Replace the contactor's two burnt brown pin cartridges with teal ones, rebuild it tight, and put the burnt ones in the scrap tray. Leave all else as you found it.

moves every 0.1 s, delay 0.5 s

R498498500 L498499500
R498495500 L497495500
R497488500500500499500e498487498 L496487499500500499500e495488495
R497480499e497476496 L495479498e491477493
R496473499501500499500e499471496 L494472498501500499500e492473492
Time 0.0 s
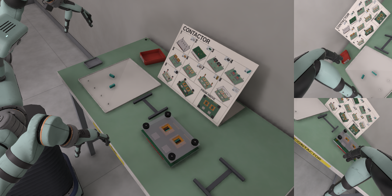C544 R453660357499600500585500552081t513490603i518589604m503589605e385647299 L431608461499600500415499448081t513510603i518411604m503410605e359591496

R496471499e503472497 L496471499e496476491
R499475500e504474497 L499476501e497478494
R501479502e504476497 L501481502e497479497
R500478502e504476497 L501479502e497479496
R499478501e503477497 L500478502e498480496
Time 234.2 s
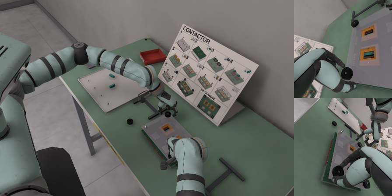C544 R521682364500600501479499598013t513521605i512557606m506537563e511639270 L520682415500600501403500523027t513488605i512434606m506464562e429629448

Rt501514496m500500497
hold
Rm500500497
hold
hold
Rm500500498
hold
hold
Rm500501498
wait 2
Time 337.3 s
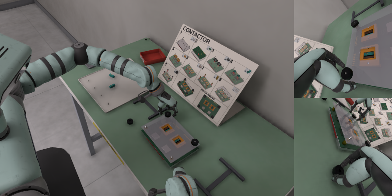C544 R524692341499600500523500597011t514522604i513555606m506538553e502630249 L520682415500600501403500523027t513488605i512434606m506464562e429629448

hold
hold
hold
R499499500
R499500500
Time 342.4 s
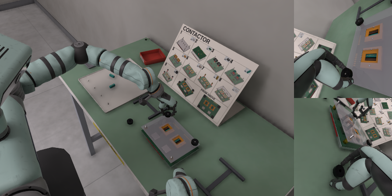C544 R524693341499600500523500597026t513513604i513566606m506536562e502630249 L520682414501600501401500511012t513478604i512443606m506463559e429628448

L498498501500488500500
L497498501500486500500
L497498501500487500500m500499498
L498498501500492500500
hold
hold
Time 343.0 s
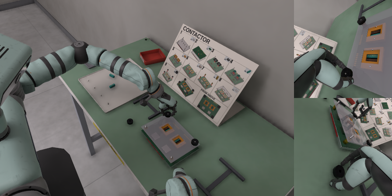C544 R524693341499600500523500597026t513513604i513566606m506536562e502630249 L520682414500600501400500506012t513478604i513444605m506463555e430627448

hold
L497498502500489500500
L497498502500477500500
L498498501500467500500
L498498501500459500500e521489474
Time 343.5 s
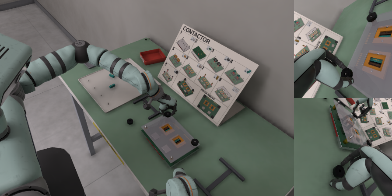C544 R524693341499600500523500597026t513513604i513566606m506536562e502630249 L520682414500600501401500488012t513478604i513444605m506462553e431626446

L497498501500455500500e525488468
L497498500501454500500
L497499500501454500500
L497498500500456500500
L497498500500465500500
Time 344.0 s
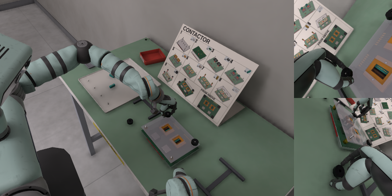C544 R524693341499600500523500597026t513513604i513566606m506536562e502630249 L520682415500600500413500451012t514477604i513444605m506462553e434624443

L497498500501475501500
L496498499501487501500
L496498499500496500500
hold
hold
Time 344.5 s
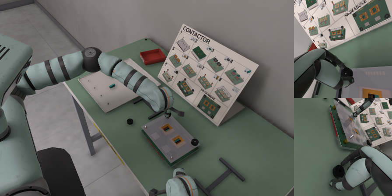C544 R524693341499600500523500597026t513513604i513566606m506536562e503630249 L520682415500600499478499403012t514477604i513444605m506462553e447620424

L497498500
hold
hold
hold
Lt499491497i501510497
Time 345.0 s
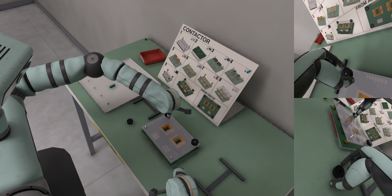C544 R524693341499600500523500597026t513513604i513566606m506536562e502630249 L520682415500600500494500400012t515478604i513444605m506462553e450620417

Lt500498500i500502500
Lt500501500i500499500
Lt500501500i500499500
Lt500502500i500498500
Lt499502500i500498500
Lt499507500i500494500m500501503
Lt499506500m500501506
Lt498504500m500501506
Lm499500505
Lm499500504
hold
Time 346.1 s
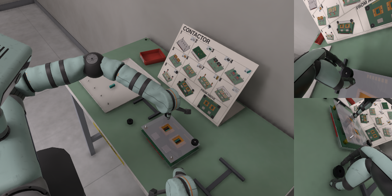C544 R524693341499600500523500597026t513513604i513566606m506536562e502630249 L520682415500600500494500400017t515481605i513440606m506462553e450621417

L498498500500504500500m500500502
L498498500500515500500
L498499500500528500500
L498499501500540500500
L498498501500547500500
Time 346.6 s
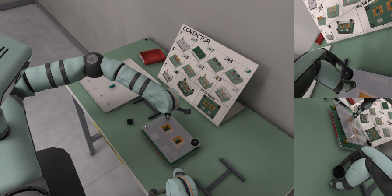C544 R524693341499600500523500597026t513513604i513566606m506536562e502631249 L520682415500600500494500400024t513486605i513435606m505464561e450621417

L498498500499550500500
L498498500499550500500
L498499501500550500500e476512529
L498499501500551500500
L499498501499551500500
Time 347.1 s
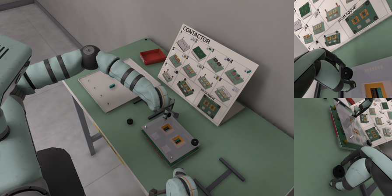C544 R524693341499600500523500597026t513513604i513566606m506536562e503631249 L520682415499600501447500415024t513486605i513435606m505464562e445620428

L499498501498550500500
L499498501499550499500
L500499501499550499500
L499499501499550500500
L498499499499546500500
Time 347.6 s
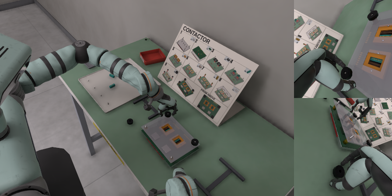C544 R524693341499600500523500597026t513513604i513566606m506536562e502630249 L520682414499600502400499495024t513486605i513435606m505464562e432626446

L498498498499536500500
L498498499500523500500
L498498500501510500500
hold
L497498500500500500500
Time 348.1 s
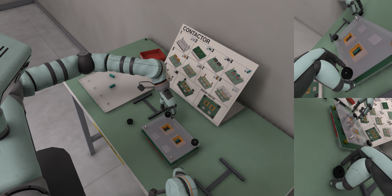C544 R524693341499600500523500597026t513513604i513566606m506536562e502630249 L520682415501600502438499578024t513486605i513435606m505464562e433637443

hold
Lt500495500i500505500
hold
Lt500495500i500506500
Lt500495500i500506500
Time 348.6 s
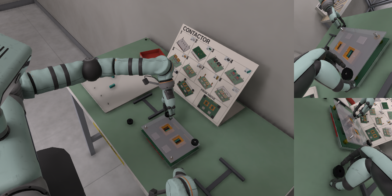C544 R524693341499600500523500597026t513513604i513566606m506536562e502630249 L520682414501600501463500593024t513486605i513435606m505464562e441638434

Lt500495500i500506500
Lt500495500i500506500
Lt500498499i500503499
Lt500493498i500508497m500500499
Lt501488497i502513496m500500497
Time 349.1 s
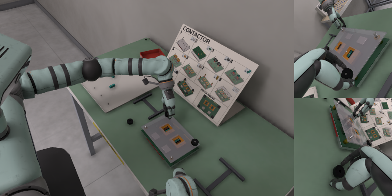C544 R524693341499600500523500597026t513513604i513566606m506536562e502630249 L520682414501600501463500593016t513481605i513442606m505464562e441638434

Lt501486496i502514495
L498498500500496500500i502514496m500500497
L498498500500485500500m500500497
L498498501500472500500
L498498501500460500500m500500497e477492528
L499498501500452499500
L499498501500450499500
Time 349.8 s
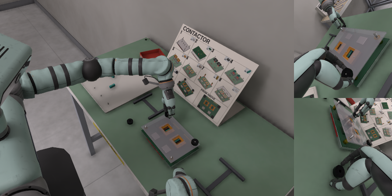C544 R524693341499600500523500597026t513513604i513566606m506536562e502630249 L520682414501600501462500593011t513478604i513445605m505464560e441638434

L498498501499450499500m500500498
L498499501499450499500
L498499501500450500500
L498498501500449500500m500499499
L498498501501449499500
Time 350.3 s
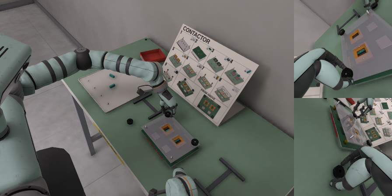C544 R524693341499600500523500597026t513513604i513566606m506536562e502630249 L520682414500600502412499548011t513478604i513445605m505463556e431634446

L497499500501449499500
L497498500501449500500e528490459
L497498500501449501500
L498498500501454500500
L498498500501465500500
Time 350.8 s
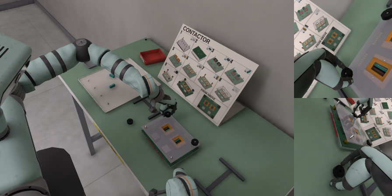C544 R524693341499600500523500597026t513513604i513566606m506536562e502630249 L520682415499600500415499448011t513477604i513444606m505463553e436621440

L497498500501477500500
L497498500501489500500
hold
hold
Lt501493499i501509498
